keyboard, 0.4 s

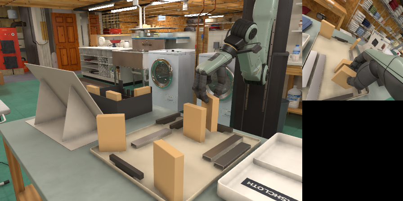R 209 217 772, 0 100 0, -98 0 -21, 19, tips 19 37 149, 31 74 150, 8 75 150, -14 50 68. Base. Camera 370, 0 28 96, 100 2 0

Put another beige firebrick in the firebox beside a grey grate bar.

> a3 r12 w6 x15
